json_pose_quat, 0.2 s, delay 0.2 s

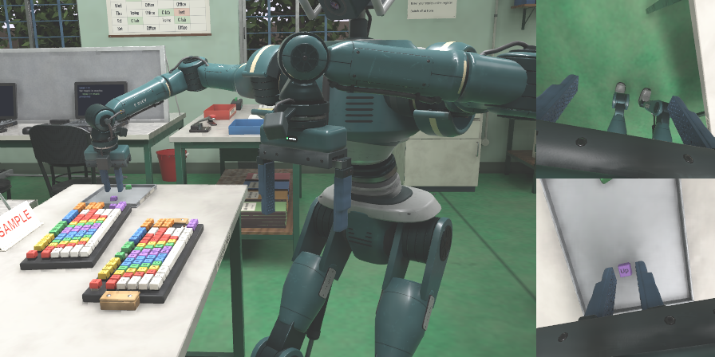R 239 -645 843, -20 -15 -97, -58 82 0, 25. L 509 193 998, 0 0 -100, 0 -100 0, 110. Base. Camera 1074 595 1224, -75 -61 -25, -63 78 -2
{"right": {"position": [0.239, -0.645, 0.843], "rotation": [0.120, 0.301, -0.945, 0.039], "gripper": 0.025}, "left": {"position": [0.509, 0.193, 0.998], "rotation": [0.000, 1.000, 0.001, 0.000], "gripper": 0.110}, "base": [0.000, 0.000, 0.000]}

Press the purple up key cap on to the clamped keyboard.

{"right": {"position": [0.239, -0.647, 0.821], "rotation": [0.121, 0.297, -0.947, 0.039]}}
